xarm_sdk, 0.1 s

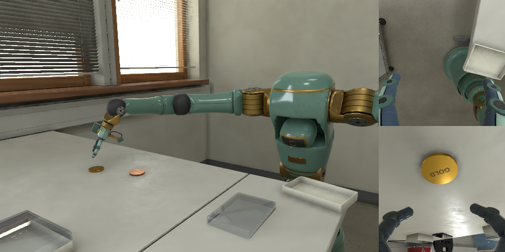R 508 -542 58, 40 -29 -87, 58 81 0, 56, tips 0 -34 89, 0 33 90. L 348 283 214, 0 0 -100, 0 -100 0, 83, tips 0 50 96, 0 -49 97. Camera 1035 255 331, -78 -59 -20, -60 80 -2
right.set_servo_cartesian([507.8, -541.8, 58.0, -180.0, 29.9, 144.3])
right.set_gripper_position(577)
right.move_thumb(0.0, -34.2, 88.8)
right.move_index(0.0, 33.1, 89.7)
left.set_servo_cartesian([347.9, 282.6, 214.1, -180.0, 0.1, 0.0])
left.set_gripper_position(850)
left.move_thumb(0.0, 49.7, 96.4)
left.move_index(0.0, -49.3, 96.7)

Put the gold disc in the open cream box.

right.set_servo_cartesian([508.0, -544.7, 57.2, -179.8, 30.1, 144.3])
right.set_gripper_position(584)
right.move_thumb(0.0, -34.4, 88.9)
right.move_index(0.0, 33.7, 89.7)
left.set_servo_cartesian([347.4, 283.8, 213.5, -179.9, 0.1, 0.0])
